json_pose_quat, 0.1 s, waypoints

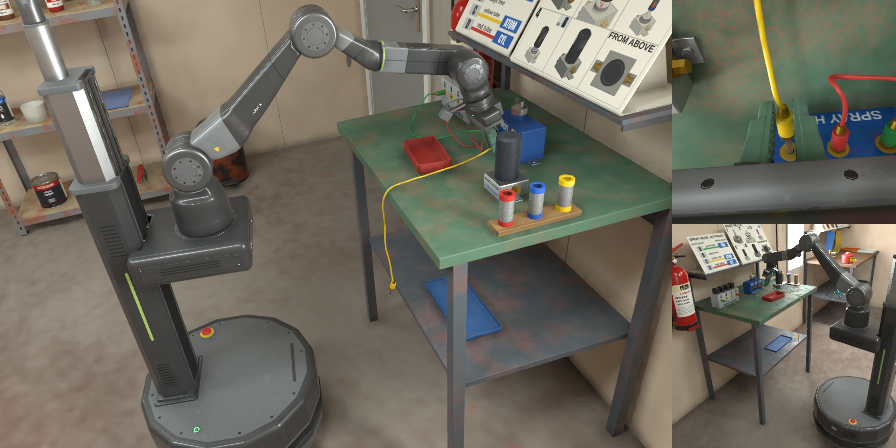R 822 -26 917, 32 4 -95, -13 99 0, 14. Base. Camera 340 -1280 1570, 4 84 -54, 99 -12 -11
{"arm": {"position": [0.822, -0.026, 0.917], "rotation": [0.164, -0.065, 0.984, 0.011], "gripper": 0.014}, "base": [0.000, 0.000, 0.000]}

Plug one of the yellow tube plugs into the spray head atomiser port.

{"arm": {"position": [0.836, -0.024, 0.917], "gripper": 0.000}}
